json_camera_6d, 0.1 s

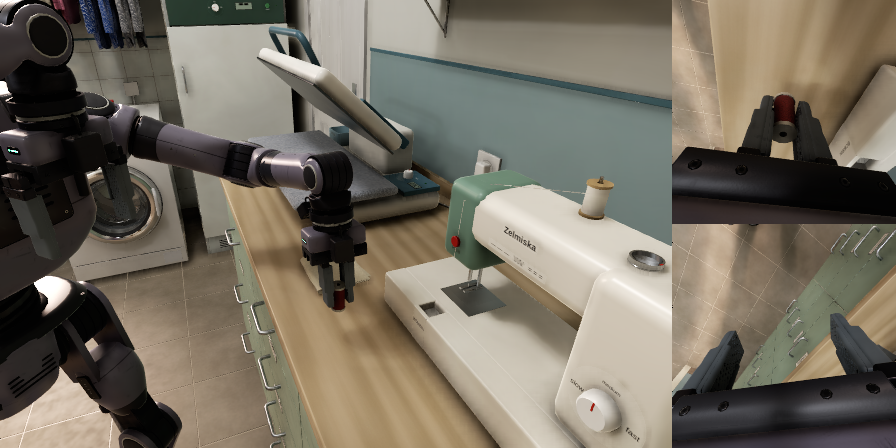R -296 3 499, 2 89 46, 41 -43 81, 94. L 4 120 701, 7 95 32, 93 -18 32, 24. Camera 511, -1 -89 -46
{"right": {"position": [-0.296, 0.003, 0.499], "rotation": [-0.913, -0.176, 0.367, 0.407, -0.429, 0.806], "gripper": 0.094}, "left": {"position": [0.004, 0.120, 0.701], "rotation": [-0.364, -0.271, 0.891, 0.929, -0.181, 0.324], "gripper": 0.024}}

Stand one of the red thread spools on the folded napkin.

{"right": {"position": [-0.296, 0.003, 0.499], "rotation": [-0.913, -0.176, 0.368, 0.407, -0.429, 0.806], "gripper": 0.094}, "left": {"position": [0.000, 0.096, 0.751], "rotation": [-0.364, -0.276, 0.890, 0.929, -0.176, 0.325], "gripper": 0.019}}
